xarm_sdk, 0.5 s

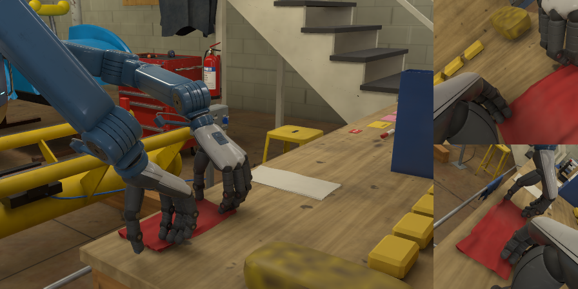R 637 -507 890, -6 -4 -100, 70 71 -7, 56, tips 22 28 176, 30 105 178, 6 106 178, -18 106 173, -39 109 155. L 791 -322 884, -6 5 -100, -67 74 8, 67, tips 16 -7 177, 29 -95 178, 6 -95 178, -17 -96 172, -39 -100 155. Camera 681 -1382 1345, 10 96 -28, 99 -11 -1
right.set_servo_cartesian([637.4, -507.0, 889.6, -175.8, -0.7, 135.5])
right.set_gripper_position(350)
right.move_thumb(21.6, 27.6, 176.3)
right.move_index(29.6, 104.6, 178.0)
right.move_middle(6.0, 105.6, 177.8)
right.move_ring(-17.6, 106.0, 172.7)
right.move_little(-39.2, 108.7, 155.2)
left.set_servo_cartesian([791.0, -321.6, 884.2, 175.3, -0.6, -137.8])
left.set_gripper_position(418)
left.move_thumb(15.9, -6.6, 176.9)
left.move_index(29.5, -95.2, 177.6)
left.move_middle(5.8, -94.6, 177.7)
left.move_ring(-17.4, -96.2, 172.3)
left.move_little(-39.4, -99.7, 154.9)

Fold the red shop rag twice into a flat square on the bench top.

right.set_servo_cartesian([636.9, -506.8, 879.9, -176.0, -0.6, 135.5])
right.set_gripper_position(353)
right.move_thumb(21.8, 27.6, 176.3)
right.move_index(29.7, 104.5, 178.0)
right.move_middle(5.6, 105.3, 178.0)
right.move_ring(-17.6, 106.3, 172.7)
right.move_little(-38.6, 108.8, 155.2)
left.set_servo_cartesian([790.6, -320.6, 883.1, 175.1, -0.5, -137.7])
left.set_gripper_position(435)
left.move_thumb(16.0, -4.6, 176.8)
left.move_index(29.5, -95.9, 177.8)
left.move_middle(5.7, -95.9, 178.6)
left.move_ring(-17.5, -96.8, 172.4)
left.move_little(-39.3, -100.4, 154.8)
